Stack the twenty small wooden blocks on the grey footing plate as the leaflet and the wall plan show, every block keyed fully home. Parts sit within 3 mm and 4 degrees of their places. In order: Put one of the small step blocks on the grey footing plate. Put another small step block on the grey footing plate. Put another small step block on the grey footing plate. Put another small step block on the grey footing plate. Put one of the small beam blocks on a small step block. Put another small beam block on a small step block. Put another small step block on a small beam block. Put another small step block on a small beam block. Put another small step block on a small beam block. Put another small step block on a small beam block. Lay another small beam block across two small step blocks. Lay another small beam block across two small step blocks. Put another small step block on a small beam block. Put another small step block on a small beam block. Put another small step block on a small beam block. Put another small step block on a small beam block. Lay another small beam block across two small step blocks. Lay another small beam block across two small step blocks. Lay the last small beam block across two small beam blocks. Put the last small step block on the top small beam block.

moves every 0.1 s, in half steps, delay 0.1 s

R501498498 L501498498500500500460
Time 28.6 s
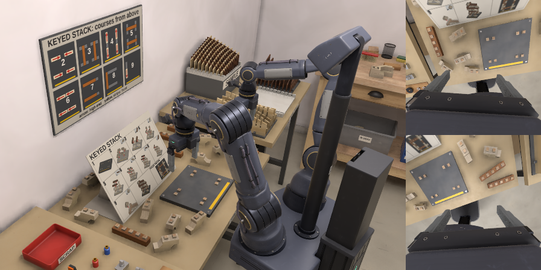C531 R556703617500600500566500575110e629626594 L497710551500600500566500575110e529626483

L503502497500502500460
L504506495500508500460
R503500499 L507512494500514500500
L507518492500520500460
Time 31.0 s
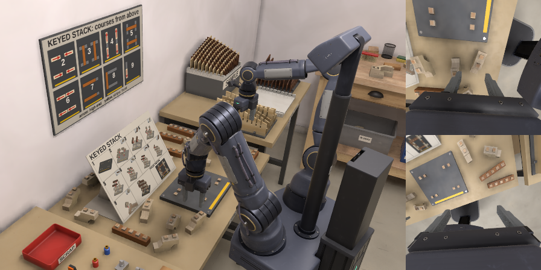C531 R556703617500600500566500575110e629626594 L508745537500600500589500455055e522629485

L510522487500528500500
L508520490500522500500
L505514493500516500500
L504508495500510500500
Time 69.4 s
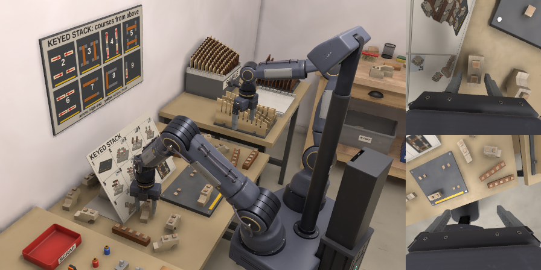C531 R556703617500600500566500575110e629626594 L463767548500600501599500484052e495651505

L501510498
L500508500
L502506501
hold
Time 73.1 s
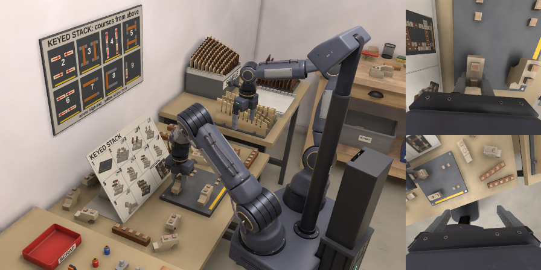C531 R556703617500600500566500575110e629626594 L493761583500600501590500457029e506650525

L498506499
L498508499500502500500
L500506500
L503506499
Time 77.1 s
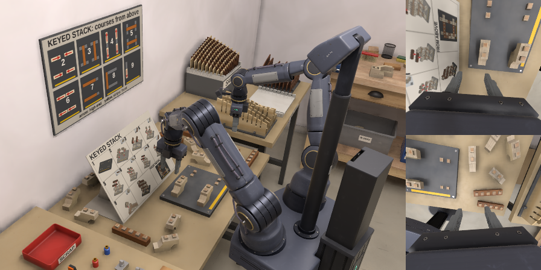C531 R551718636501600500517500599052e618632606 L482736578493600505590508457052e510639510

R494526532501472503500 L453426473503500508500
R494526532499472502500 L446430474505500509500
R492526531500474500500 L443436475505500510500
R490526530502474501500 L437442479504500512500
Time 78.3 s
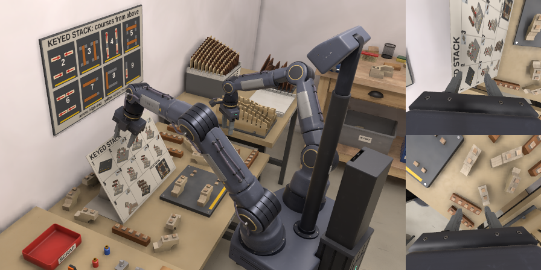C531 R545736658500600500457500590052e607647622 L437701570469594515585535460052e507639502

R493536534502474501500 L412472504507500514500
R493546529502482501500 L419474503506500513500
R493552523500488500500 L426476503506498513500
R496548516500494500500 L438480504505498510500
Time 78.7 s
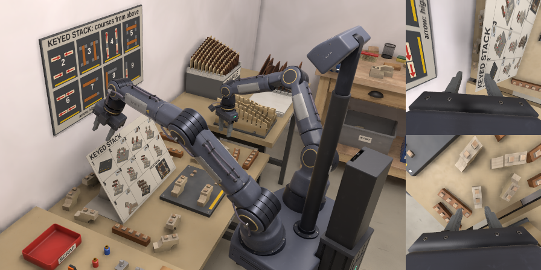C531 R543745666500600500441500581052e604654628 L418695571461590519581544461052e500647507

R496538509 L449484504503500508500
R499524504 L469490503502500505500
R502514501 L483492500502500505500
R503506499 L492496499
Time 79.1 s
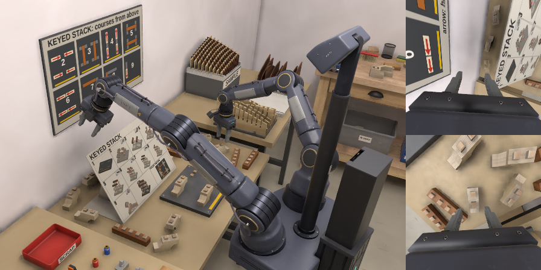C531 R542754668501600500438500579052e601659631 L406692572456587521579549463052e495656514

hold
hold
hold
hold
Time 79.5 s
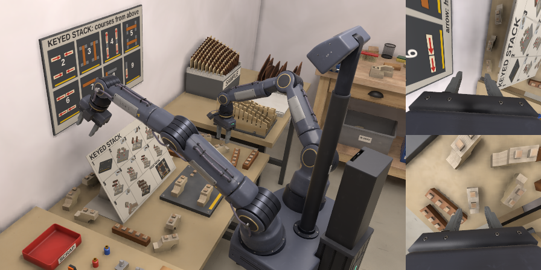C531 R542755668500600500439500579052e601660631 L405692572454586522578551463052e494656514

hold
L503498497
R503496499 L505496498
hold
L503498499
hold
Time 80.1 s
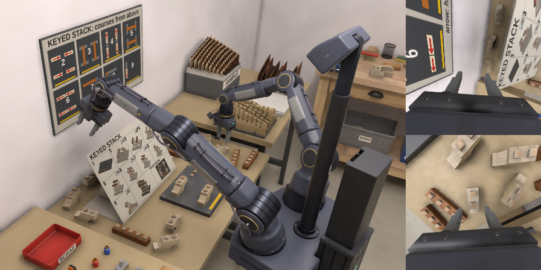C531 R542754668500600500439500579052e601660631 L405691572454586522578551463052e495656514

hold
R501500498
R503504499
R503506499
R502508501
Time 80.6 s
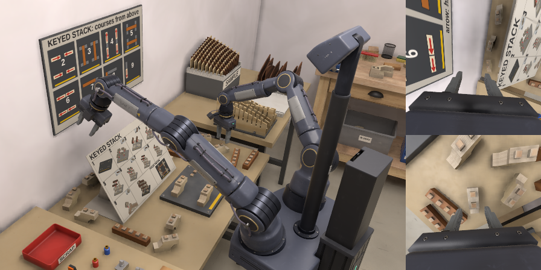C531 R542755668500600500439500579052e601660631 L405691572454586522578551463052e494656514

R502510501
R502510501
R501510498
R501510498
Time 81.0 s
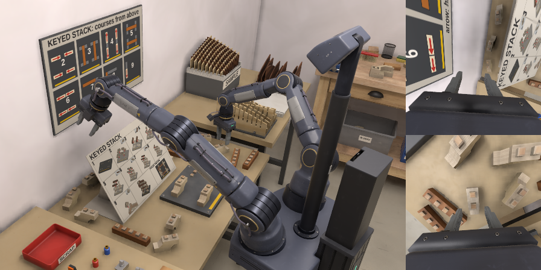C531 R542757669501600500439500579052e601661632 L405691572454586522578551463052e494656514

R501510498
R501510498500502500500
R503510499
R503508499
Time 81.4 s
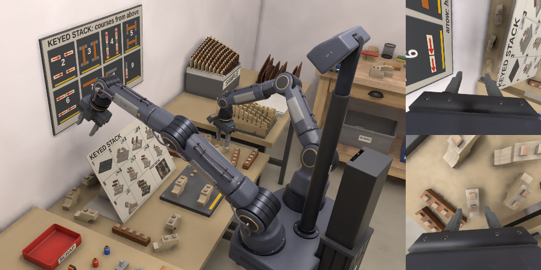C531 R542760669501600500439500579052e600662632 L405691572454586522578551463052e494656514

R502510501
R502510501
R503510499
R501510498
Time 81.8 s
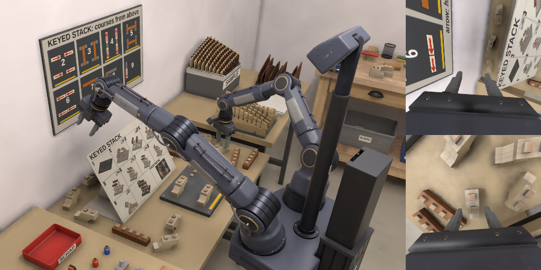C531 R542762669501600500439500579052e600664633 L405691572454586522578551463052e494656514

R501510498
R503510499
R503510499
R501510498
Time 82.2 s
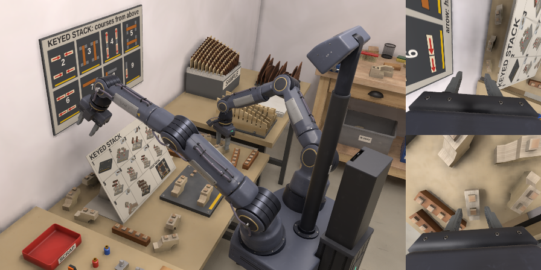C531 R542765669501600500439500579052e599665633 L405691572454586522578551463052e494656514

R500510500
R500510500
R501510498
R501508498
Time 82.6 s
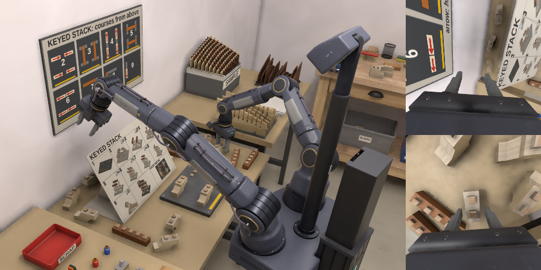C531 R542768669501600500439500579052e598666634 L405691572454586522578551463052e494656514

R503508499
R503506499
R501504498
hold
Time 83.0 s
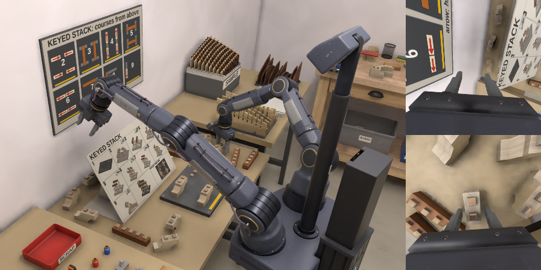C531 R542770669501600500439500579052e598667634 L405691572454586522578551463052e494656514

hold
hold
R501498498499500502460
R501498498500500500460
R503498499502500501460
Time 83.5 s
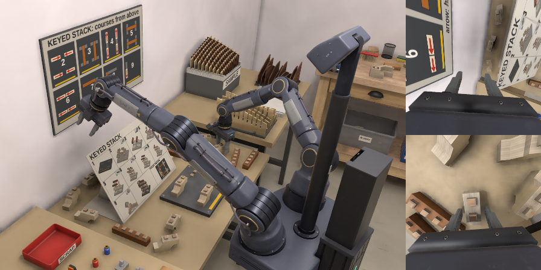C531 R542770669500600500439500579052e598668635 L405691572454586522578551463052e494656514

hold
R503498499500500500460
R501498498
hold
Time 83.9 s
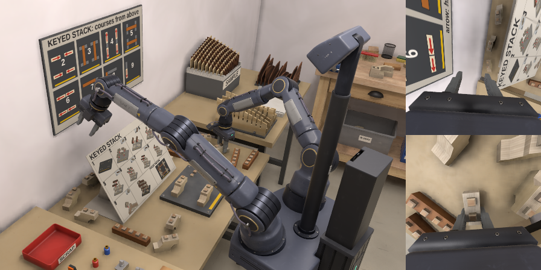C531 R542770669500600500439500579029e598667634 L405691572454586522578551463052e494656514

hold
hold
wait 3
R501486498
R501472498
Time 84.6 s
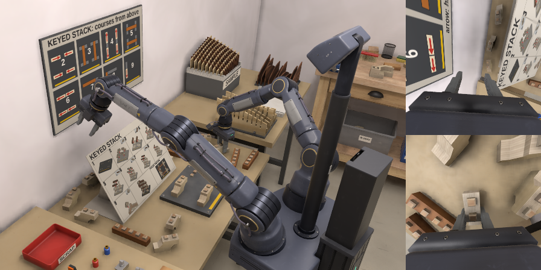C531 R542770669500600500439500579029e598667634 L405691572454586522578551463052e494656514

R500456500
R500444500
R497426492500498500500
R491420479500496500500
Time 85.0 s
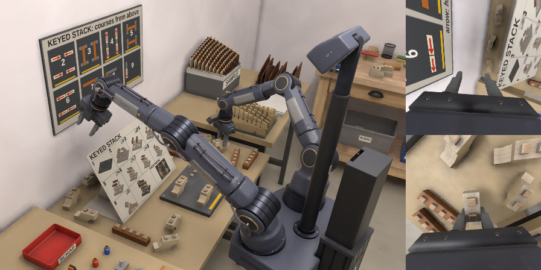C531 R542759669500600500439500579029e600663632 L405691572454586522578551463052e494656514

R478442459500490500500
R464468439498484499500
R456486427500482500500
R455496422500482500500
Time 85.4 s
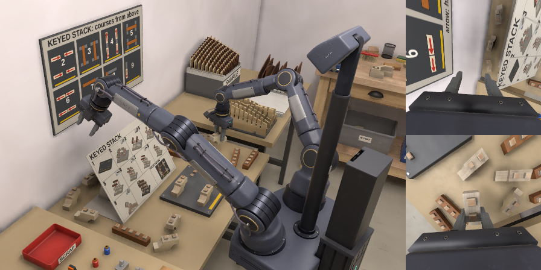C531 R536748659500600500432500574029e600656628 L405691572454586522578551463052e494656514

R454496421500482500500e473500487
R452494425500482500500
R453494423500480500500
R453496423499480502500
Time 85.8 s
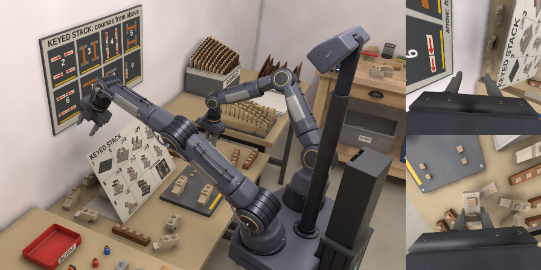C531 R526748644500600500424500565029e594654624 L405691572454586522578551463052e494656514

R453496423499482502500
R452496421500482500500
R453498423500480500500
R457502429500482500500
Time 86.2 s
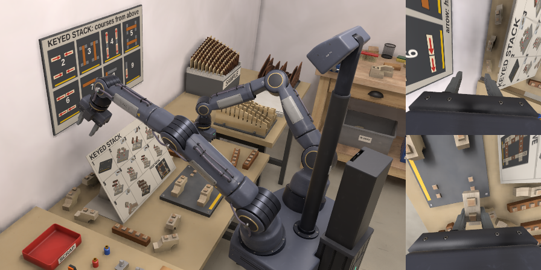C531 R515747627500600500415500553029e586654619 L405691572454586522578551463052e494656514

R466522444500486500500
R478544459499490502500
R489552479499494502500
R498546493
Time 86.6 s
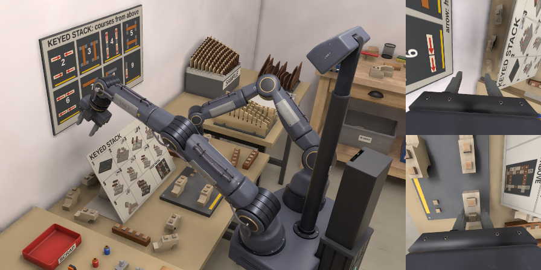C531 R507753615500600500410500543029e577658615 L405691572454586522578551463052e494656514

R503534499
R504520501
R504508501
hold
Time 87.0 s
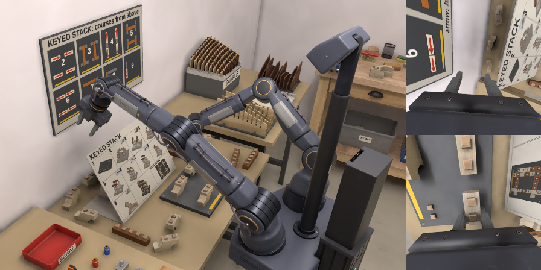C531 R507761614500600500409500542029e575662616 L405691572454586522578551463052e494656514

hold
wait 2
R504502500501500498500
R504504500
R503504499
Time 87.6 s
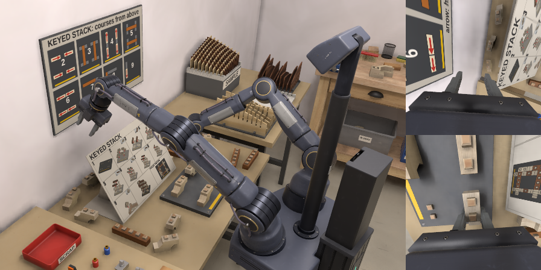C531 R507762614501600500409500542029e574662616 L405691572454586522578551463052e494656514

R503504499
R503504499
R503504499
R503504499
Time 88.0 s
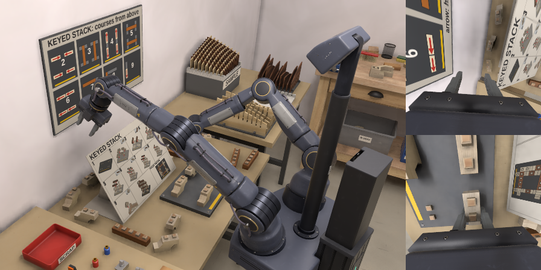C531 R507763614501600500409500542029e574662616 L405691572454586522578551463052e494656514

R502504501
R502504501
R503506499
R503504499
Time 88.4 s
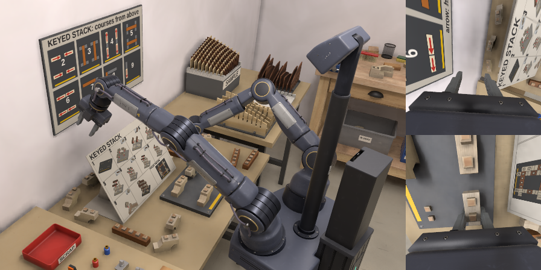C531 R507764614501600500409500542029e574663616 L405691572454586522578551463052e494656514

R503502499
R502502501
R502504501
R503504499
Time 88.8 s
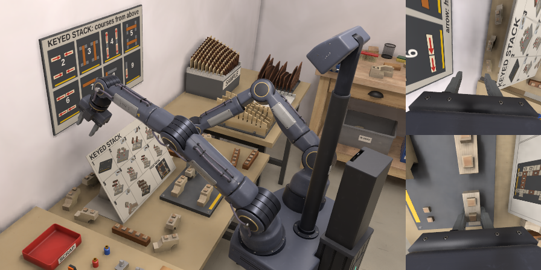C531 R507765614501600500409500542029e573664616 L405691572454586522578551463052e494656514

hold
R503506499
hold
R503498499
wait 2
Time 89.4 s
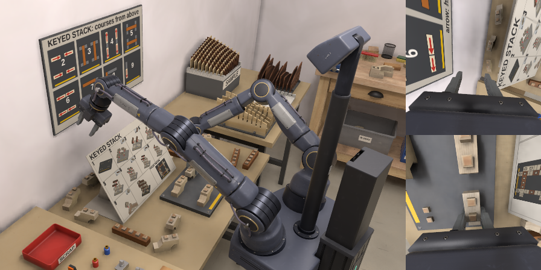C531 R507765614500600500409500542029e573664616 L405691572454586522578551463052e494656514

hold
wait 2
R503498499500500500523 L510500491499496497500
L518502481498492493500
L529504471500488489500
